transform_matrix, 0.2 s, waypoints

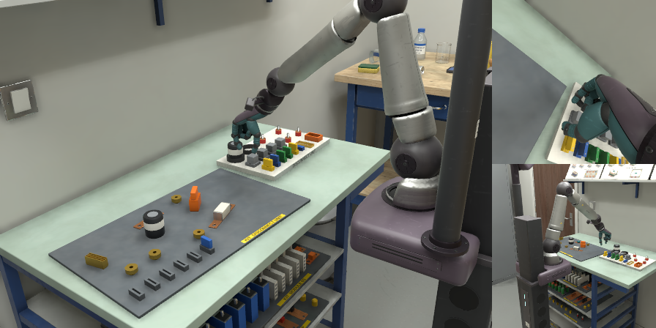R 557 -16 100, 0 0 -100, 100 -1 0, 23, tips 15 20 124, 15 73 125, 6 43 74, -10 40 66, -21 39 60. Base. Camera -256 1037 654, 56 -72 -41, -80 -60 -4
matrix: 0.014 1.000 -0.005 0.557 1.000 -0.014 -0.002 -0.016 -0.002 -0.005 -1.000 0.100; gripper: 0.023; thumb: 0.015 0.020 0.124; index: 0.015 0.073 0.125; middle: 0.006 0.043 0.074; ring: -0.010 0.040 0.066; little: -0.021 0.039 0.060
base: 0.000 0.000 0.000

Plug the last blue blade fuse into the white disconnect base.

matrix: 0.028 1.000 -0.005 0.552 1.000 -0.028 -0.002 0.052 -0.002 -0.004 -1.000 0.101; gripper: 0.024
